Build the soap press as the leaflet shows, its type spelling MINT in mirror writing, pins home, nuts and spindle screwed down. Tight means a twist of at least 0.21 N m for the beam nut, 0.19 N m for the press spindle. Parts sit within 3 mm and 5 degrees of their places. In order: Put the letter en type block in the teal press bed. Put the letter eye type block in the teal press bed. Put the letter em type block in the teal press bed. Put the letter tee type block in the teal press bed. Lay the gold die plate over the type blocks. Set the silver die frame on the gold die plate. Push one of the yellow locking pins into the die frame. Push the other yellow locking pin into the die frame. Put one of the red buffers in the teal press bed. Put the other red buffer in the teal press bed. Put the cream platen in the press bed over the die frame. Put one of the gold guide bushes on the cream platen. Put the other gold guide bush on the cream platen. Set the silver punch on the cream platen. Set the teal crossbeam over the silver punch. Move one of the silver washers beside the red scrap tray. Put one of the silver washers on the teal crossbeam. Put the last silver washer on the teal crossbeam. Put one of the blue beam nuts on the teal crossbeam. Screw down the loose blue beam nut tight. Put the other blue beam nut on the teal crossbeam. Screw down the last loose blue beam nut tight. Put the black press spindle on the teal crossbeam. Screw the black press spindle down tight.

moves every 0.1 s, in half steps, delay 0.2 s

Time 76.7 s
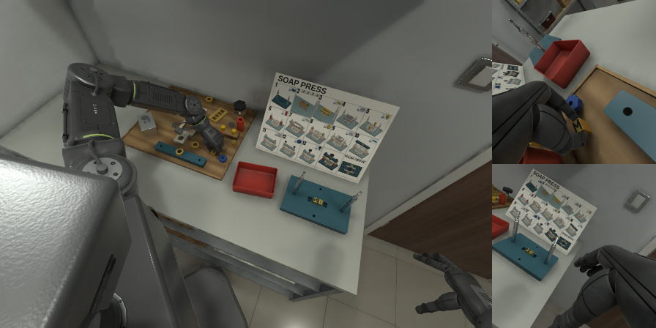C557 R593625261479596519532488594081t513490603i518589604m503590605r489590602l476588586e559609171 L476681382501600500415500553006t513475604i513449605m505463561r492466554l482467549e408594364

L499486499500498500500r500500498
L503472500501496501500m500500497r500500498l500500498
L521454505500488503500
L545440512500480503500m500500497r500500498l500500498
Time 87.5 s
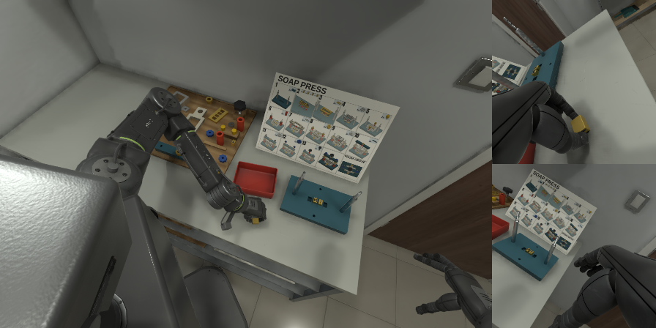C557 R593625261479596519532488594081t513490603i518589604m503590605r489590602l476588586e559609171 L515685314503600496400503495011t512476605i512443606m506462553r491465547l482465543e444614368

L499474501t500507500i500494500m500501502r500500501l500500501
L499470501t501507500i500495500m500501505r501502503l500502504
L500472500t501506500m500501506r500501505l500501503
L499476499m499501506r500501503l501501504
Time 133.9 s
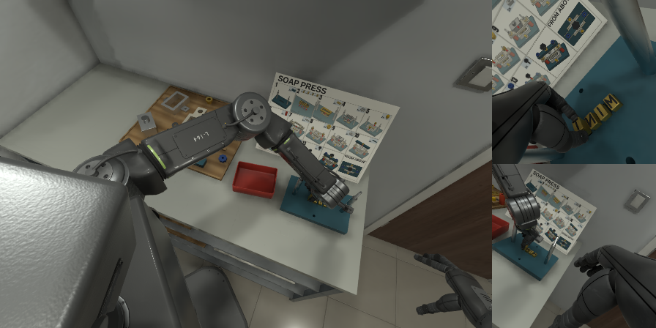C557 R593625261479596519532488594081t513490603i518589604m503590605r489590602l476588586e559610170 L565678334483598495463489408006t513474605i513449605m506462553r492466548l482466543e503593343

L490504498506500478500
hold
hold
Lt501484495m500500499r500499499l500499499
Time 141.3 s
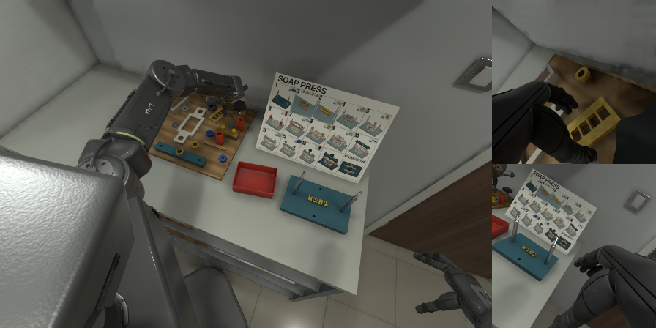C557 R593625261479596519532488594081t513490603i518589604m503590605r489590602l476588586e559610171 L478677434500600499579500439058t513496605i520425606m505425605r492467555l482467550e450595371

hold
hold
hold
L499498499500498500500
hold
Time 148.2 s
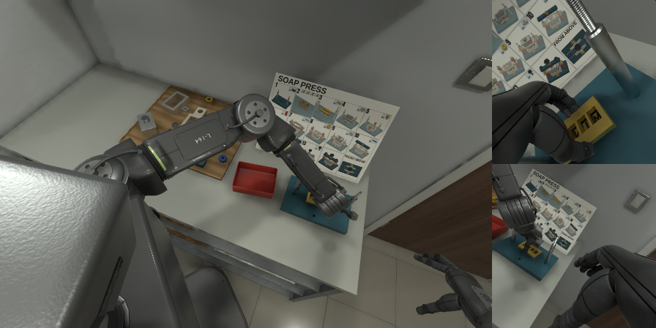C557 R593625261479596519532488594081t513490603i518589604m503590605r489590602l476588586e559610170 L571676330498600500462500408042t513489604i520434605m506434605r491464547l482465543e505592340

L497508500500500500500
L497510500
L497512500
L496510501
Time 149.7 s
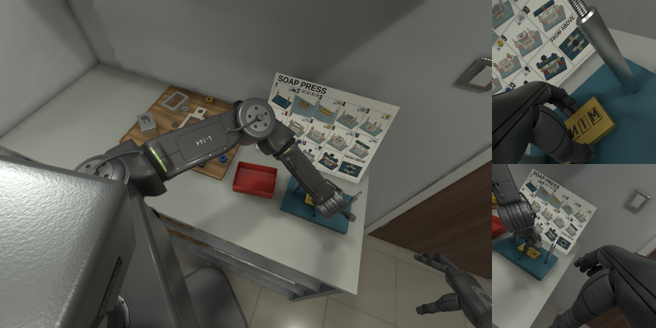C557 R593625261479596519532488594081t513490603i518589604m503590605r489590602l476588586e559610170 L571678331498600501462500407047t513492605i520432605m506432605r491464547l482465543e505594340

Lt500503500r500501505l500501504
Ll500501503
Lr500500502
Lr500500502l500500503
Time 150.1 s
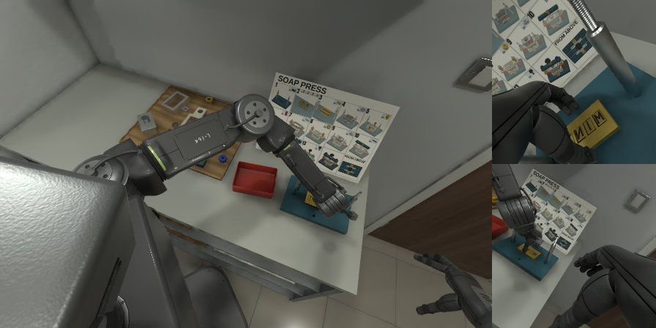C557 R593625261479596519532488594081t513490603i518589604m503590605r489590602l476588586e559610170 L570675331498600501462500407058t513497605i520427605m506426605r492466550l482467545e505593341

hold
L497498500r500500502
L496494501t500499500r500500502
L493476507499494499500l501500501e498482504
L487454518500488497500e494456506
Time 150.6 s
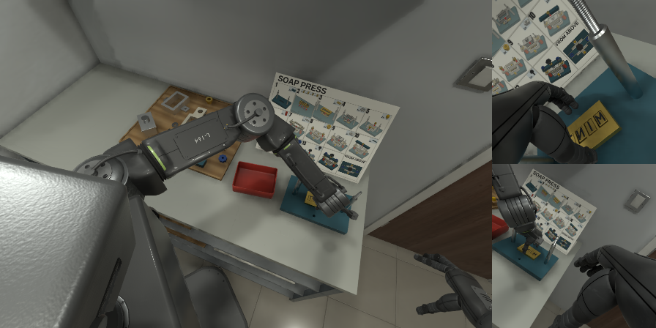C557 R593625261479596519532488594081t513490603i518589604m503590605r489590602l476588586e559610170 L570675331498600501462500407058t513497605i520426605m506426605r492466553l482467549e505592341

L474432539500484497500r500500501e480432519
L459416564500484497500e459424539
L444412586499486499500e438428557
L435414603499488499500e421438567
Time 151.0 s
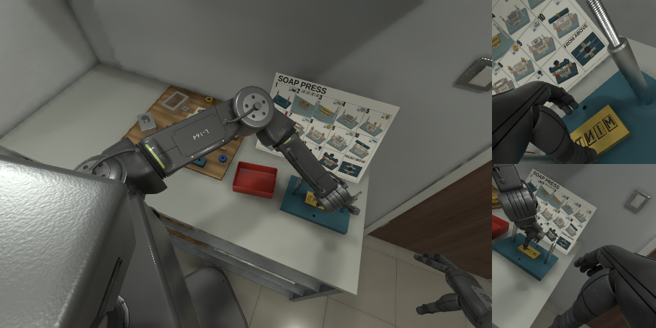C557 R593626261479596519532488594081t513490603i518589604m503590605r489590602l476588586e559610170 L569670333499600501466500406058t513496605i520426605m506426605r492466555l482467550e504587342

L428420613499490499500e409448570
L425428618499490499500e404458567
L421438623500490500500e397466563
L419446624500490500500t500503500i500497500m500497500e398476556
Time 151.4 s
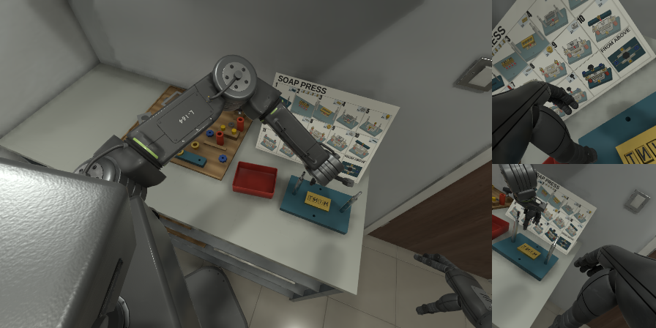C557 R593625261479596519532488594081t513490603i518589604m503590605r489590602l476588586e559610170 L561656347500600500473500404058t513496605i520426605m506426605r492466556l482467550e492576352

L416456624500490500500t500508500i500491500m500491500e400484549
L414466621499488499500t500513499i500487500m500486500e399494544
L409478619500484497500t500511499i500489499m500488500e401502539
L407488619500482497500e404510533
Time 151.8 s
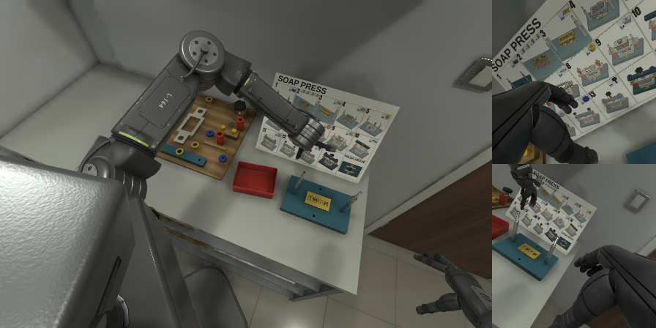C557 R593625261479596519532488594081t513490603i518589604m503590605r489590602l476588586e559610170 L549647367501600500478500402065t513499605i520422606m506422606r492466556l482467550e476571361

L401498616500478497500t500503499e407516527
L397508612500476497500e410528525
L394514609502472496500e409544523
L391524606502468496500
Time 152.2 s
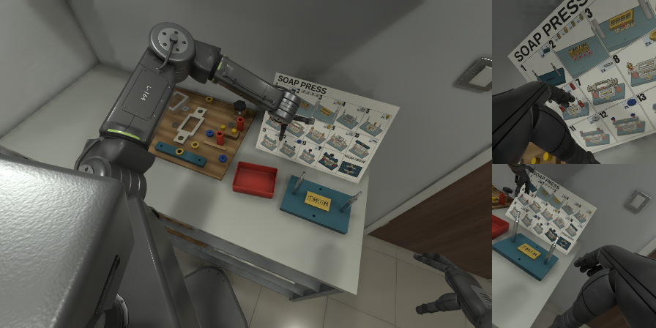C557 R593625261479596519532488594081t513490603i518589604m503590605r489590602l476588586e559610170 L535645386503600499487500401081t513510603i520411604m506411606r492466556l482467550e460572368

L389530603502466496500
L387536599502464496500
L385542593502462496500e432550504
L382546588502460496500e438550501
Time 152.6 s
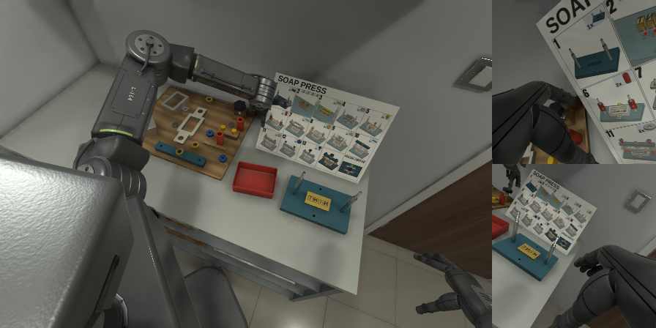C557 R593625261479596519532488594081t513490603i518589604m503590605r489590602l476588586e559610171 L520648403505600500502500400081t513511603i520411604m506410606r492466556l482467550e446579371

L375546583502460496500
L372546580503458494500
L372542578503458494500
L372540575504458496500
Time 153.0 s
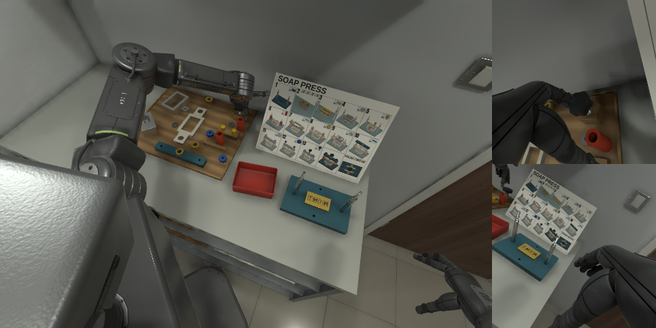C557 R593625261479596519532488594081t513490603i518589604m503590605r489590602l476588586e559610171 L502655418508600501523499403081t513511603i520411604m506410606r492466556l482467550e435586371

L371534570504458496500
L367530566504458496500
L361526563504458496500
L356524560504458496500
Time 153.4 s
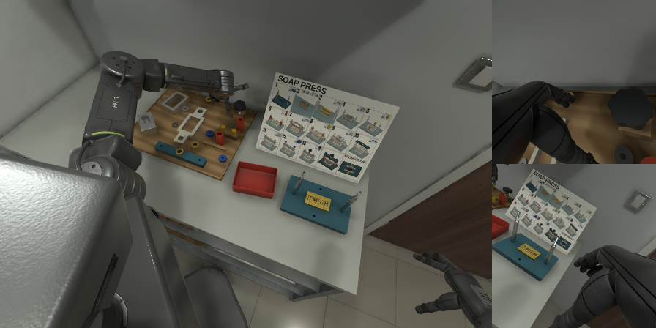C557 R593625261479596519532488594081t513490603i518589604m503590605r489590602l476588586e559610171 L482662430510599504544499410081t513511603i520411604m506410606r492466556l482467550e427590370

L354522559504458496500
L354520556504458499500
L357516553504460499500
L363514548504460499500
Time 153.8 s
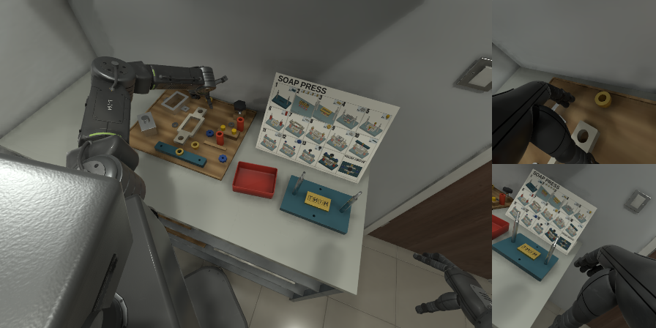C557 R593625261479596519532488594081t513490603i518589604m503590605r489590602l476588586e559610171 L461666441511599508563499422081t513511603i520411604m506410606r492466556l482467550e421593369

L375514539506464497500
L389514531504468499500
L416516522504476499500
L443518513503482500500
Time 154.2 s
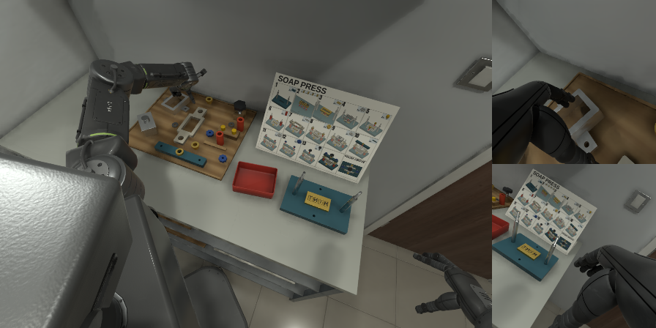C557 R593625261479596519532488594081t513490603i518589604m503590605r489590602l476588586e559610171 L439669449510599512578499438081t513511603i520411604m506410606r492466556l482467550e419594368

L467514506
hold
hold
hold
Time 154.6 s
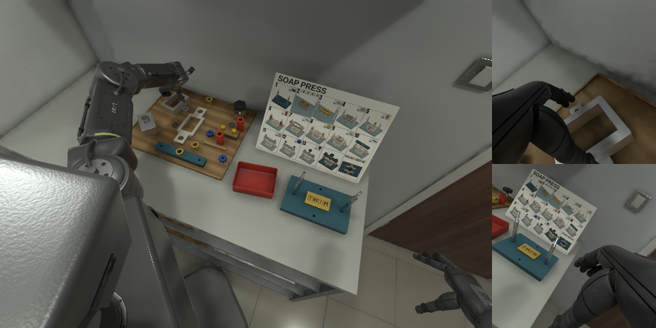C557 R593625261479596519532488594081t513490603i518589604m503590605r489590602l476588586e559610171 L428672453510598514585499447081t513511603i520411604m506410606r492466556l482467550e421596369

hold
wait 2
L502496496
L503496494
hold
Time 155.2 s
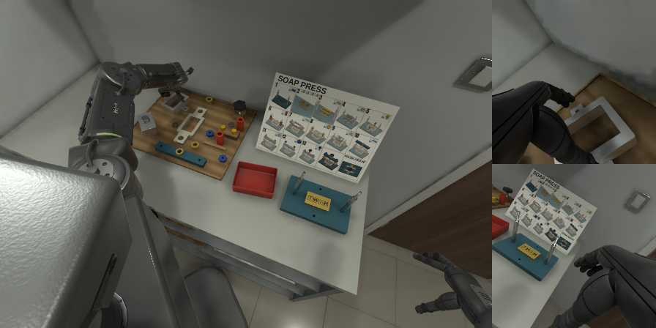C557 R593625261479596519532488594081t513490603i518589604m503590605r489590602l476588586e559610171 L428673453509598515585500447081t513511603i520411604m506410606r492466556l482467550e422596369

L500496494
hold
hold
hold
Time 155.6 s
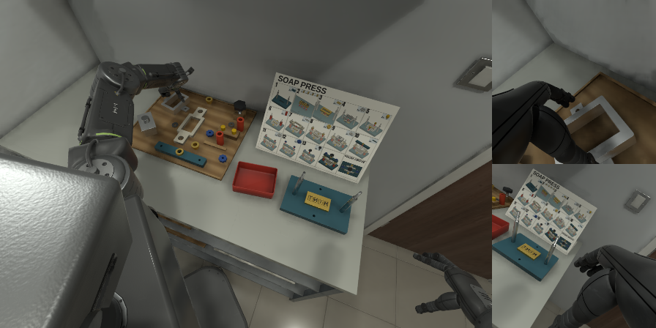C557 R593625261479596519532488594081t513490603i518589604m503590605r489590602l476588586e559610171 L428673452509598515585500448081t513511603i520411604m506410606r492466556l482467550e421596369

L502508496
L502518496
L500526497
L499526499
L499524499
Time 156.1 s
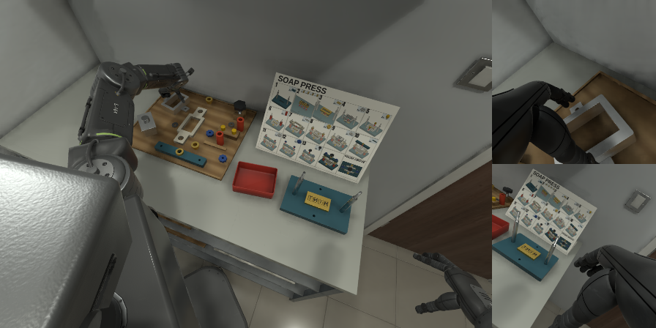C557 R593625261479596519532488594081t513490603i518589604m503590605r489590602l476588586e559610171 L428674452509598515585500447081t513511603i520411604m506410606r492466556l482467550e422596369

L499522499t500492502i500503501m500503500
L497516497t500490502i500508501m500508500
L499510496t500491501i500512501m500511500
Li500510500m500511500
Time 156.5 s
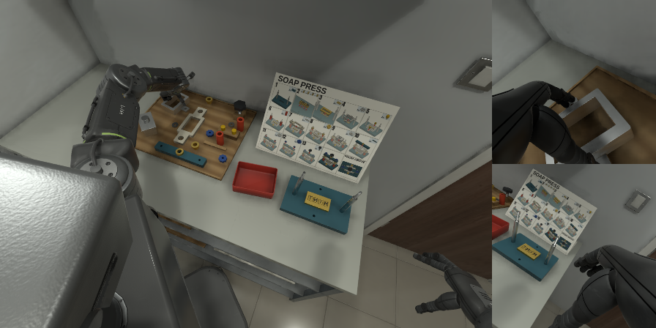C557 R593625261479596519532488594081t513490603i518589604m503590605r489590602l476588586e559610171 L428678452509598515585500448081t513509603i520412605m506411606r492466556l482467550e425598370

Lt499500500i500499500m500499500
Lt500486502i499503501m499503500r500500499l500500499
Lt501471501i499510502m499509500r500500497l500500498
Lt502463497i499518501m500516498
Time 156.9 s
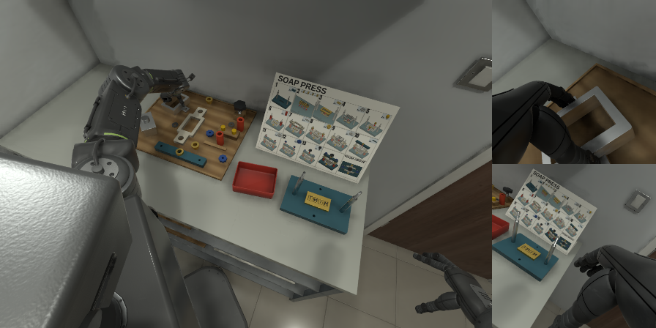C557 R593625261479596519532488594081t513490603i518589604m503590605r489590602l476588586e559610171 L428680452509598515585500448072t513504604i521420605m506420605r492466556l482467550e426599370

Lt502466497m500517498l500500498
Li499519501r500500498l501500498
L499488499r500500498
L499478499t501466497r500500498l500500498
L500458497500502500500
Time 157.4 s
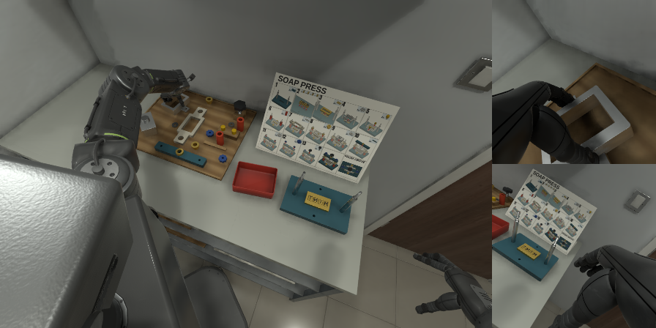C557 R593625261479596519532488594081t513490603i518589604m503590605r489590602l476588586e559610171 L428680452509598515585500447068t513500605i520419606m505419605r492466552l482467547e426599370

L503438494500504500500t502466497r500500498l500500498
L509412489500510500500
L515394483501516499500
L525382474501526499500r500499498l500499499
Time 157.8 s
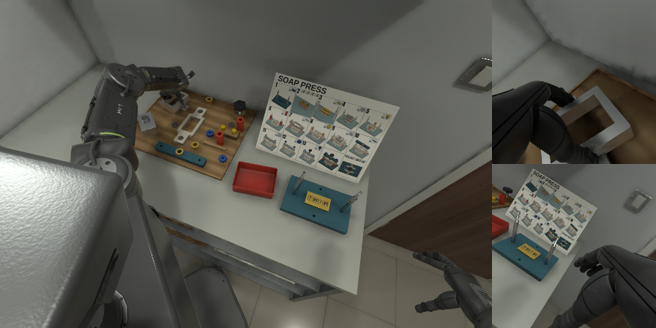C557 R593625262479596519532489594081t513490603i518589604m503590605r489590602l476588586e559610171 L428675452509599514585500447068t512500605i520419606m505419605r492466550l482467545e422597369

L539380466501536499500
L553390455500546500500
L563406448500550500500
L569426439500552500500
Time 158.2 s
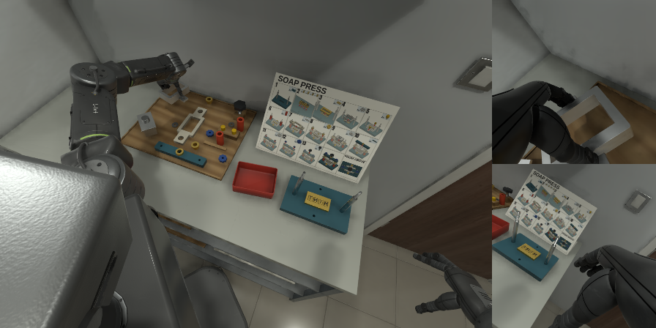C557 R593625261479596519532488594081t513490603i518589604m503590605r489590602l476588586e559610171 L432659449511599513578500437068t512500605i520419606m505419605r492465548l482466544e409594364

L574442435500554500500
L581456431501554499500
L587464429499554499500
L594470422499554499500
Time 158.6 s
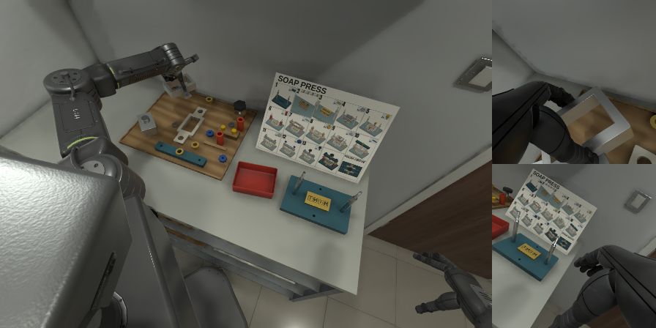C557 R593625261479596519532489594081t513490603i518589604m503590605r489590602l476588586e559610171 L442647441514599510559500419068t512500605i520419606m505419605r492465548l482466543e400594359

L600470416499554499500
L610468412499554499500
L614466408499554499500
L617466405499550499500
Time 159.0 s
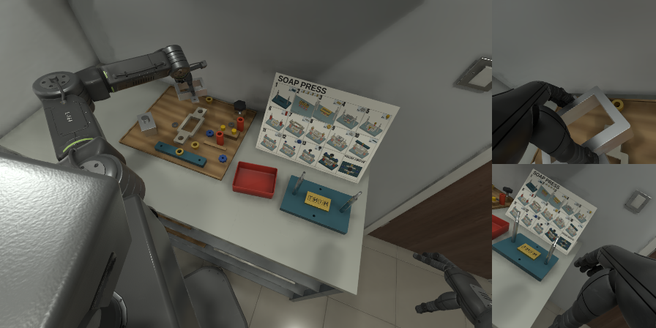C557 R593625262479596519532489594081t513490603i518589604m503590605r489590602l476588586e559610171 L456642430516598506534500406068t512500605i520419606m505419605r492465548l482466543e397595357

L617468402499548499500
L618470401499544499500
L617470400499542499500
L618470398499540499500
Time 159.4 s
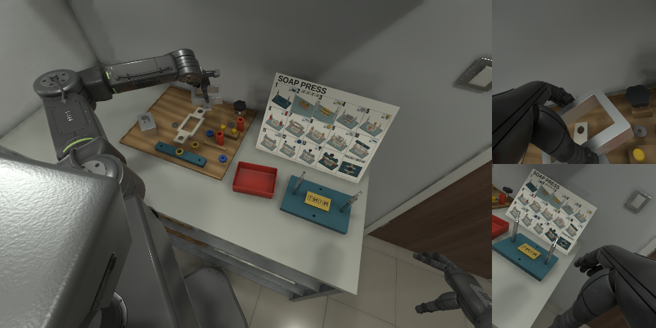C557 R593625261479596519532489594081t513490603i518589604m503590605r489590602l476588586e559610171 L473637416517598502507500400068t512500605i520419606m505419605r492465548l482466543e398594358

L617470397497538500500
L619472395499534501500
L621474395499532501500
L621474395499530499500
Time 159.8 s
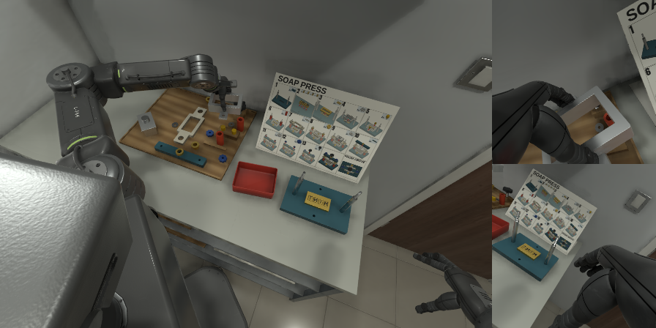C557 R593625261479596519532489594081t513490603i518589604m503590605r489590602l476588586e559610171 L491633401517598498486500401068t512500605i520419606m505419605r492465548l482466543e405592362

Re500500500 L620472397499528499500e602476535
L616472398499526499500
L611472399500522500500
L610474401500520500500e620464518
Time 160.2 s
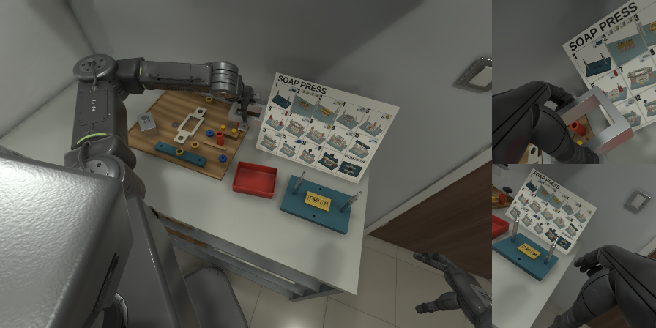C557 R593625261479596519532489594081t513490603i518589604m503590605r489590602l476588586e559610171 L510629385516598494470500405068t512500605i520419606m505419605r492465548l482466543e419590368

L609478399500518500500e627454509
L610482398499514499500t504466497i498517501m499517499r500499499l500499499e632444499
L610488398500510497500e636434486
L609494397500506497500e639424472
